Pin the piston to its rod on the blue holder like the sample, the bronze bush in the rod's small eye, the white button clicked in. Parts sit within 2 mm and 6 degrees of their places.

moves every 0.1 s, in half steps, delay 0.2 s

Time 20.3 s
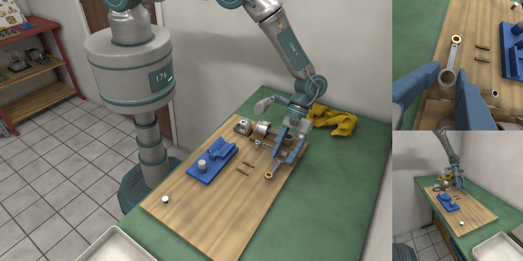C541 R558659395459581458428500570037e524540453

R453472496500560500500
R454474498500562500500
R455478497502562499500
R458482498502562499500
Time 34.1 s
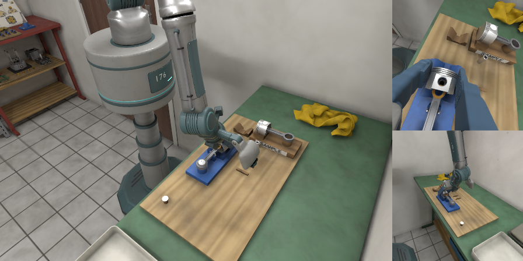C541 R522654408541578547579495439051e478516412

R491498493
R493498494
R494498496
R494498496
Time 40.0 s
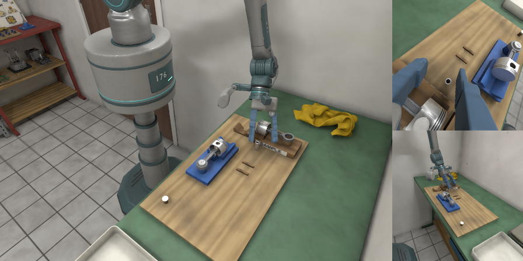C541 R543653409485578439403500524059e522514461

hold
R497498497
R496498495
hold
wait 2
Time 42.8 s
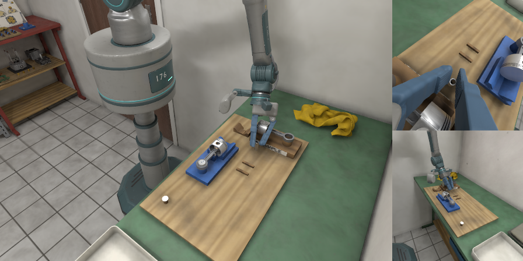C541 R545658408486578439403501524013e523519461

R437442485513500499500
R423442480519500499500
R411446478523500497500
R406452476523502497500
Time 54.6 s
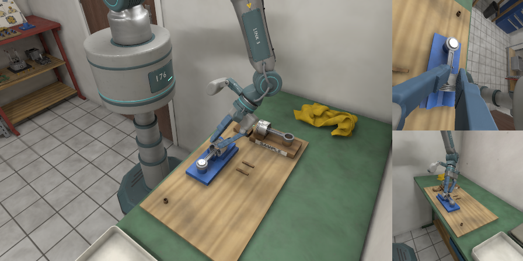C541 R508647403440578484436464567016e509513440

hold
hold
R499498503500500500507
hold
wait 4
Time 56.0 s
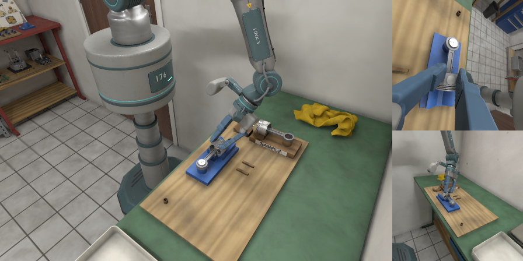C541 R508647403440578485436464567023e509513441

R513496490
R510504492
R503508497
R500508500
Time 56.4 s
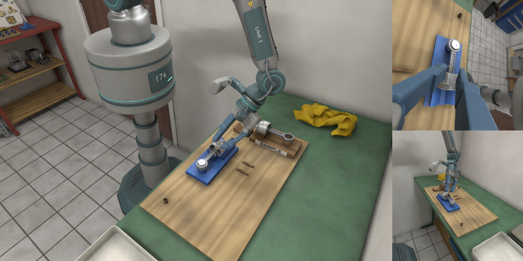C541 R510645401440578485436463567023e509513441

R500506500
R500506500
hold
hold
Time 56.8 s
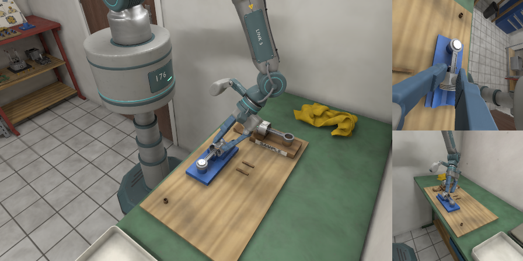C541 R510646401439578485436463567023e510514440

R499486503499500498540
R500466504497500499540
R500446506495498498540
R505436511490494496540
R511432515484492493540
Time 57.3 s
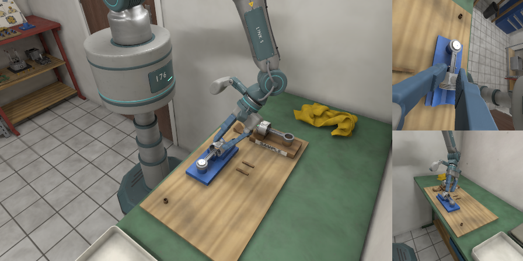C541 R511644401439578484436463567026e509512441

R515432520482490494524
R516432524482490494500
R517434525482490494500
R515446522487492495500
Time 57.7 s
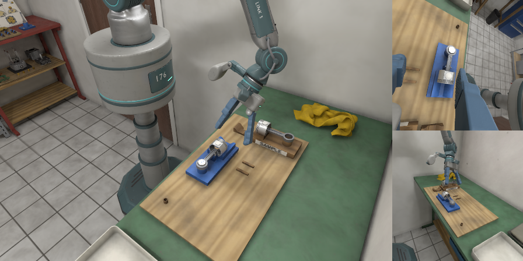C541 R512632403443579476432471567090e507499448

R511460517492496497500
R506478508
hold
hold
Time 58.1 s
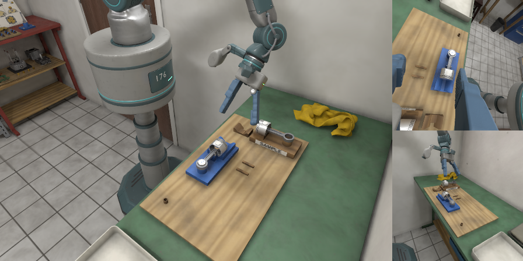C541 R516620408449578463426482565090e505489457

hold
hold
R496496502500498500500
hold
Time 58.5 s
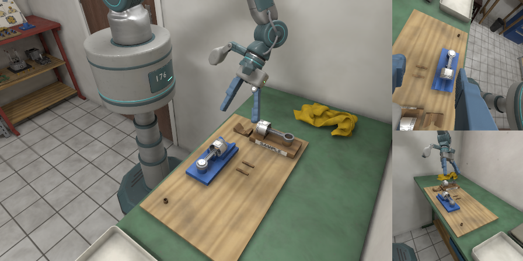C541 R516619408448577463426482565090e505488457

R498498501
hold
hold
hold
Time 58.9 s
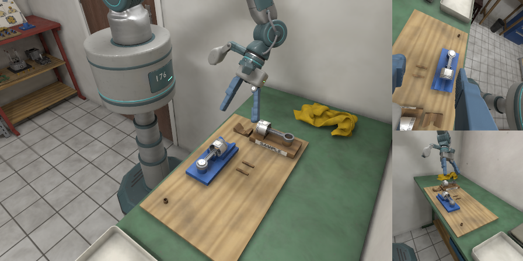C541 R516619408449577463426482564090e505488457

hold
hold
hold
hold
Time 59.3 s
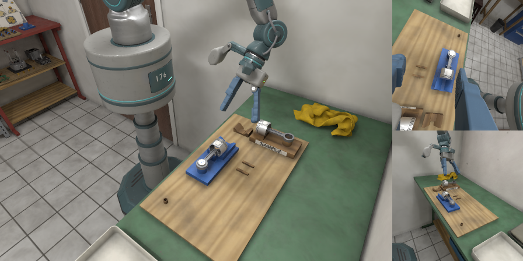C541 R516619408449577463426482564090e505488457

hold
hold
hold
hold
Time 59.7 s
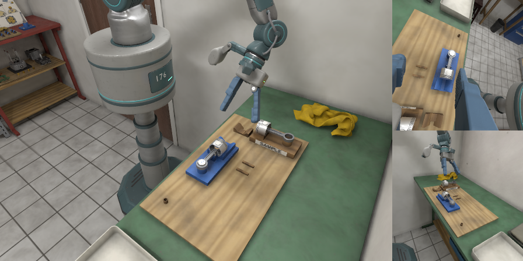C541 R516619408449577463426482564090e505488457

done
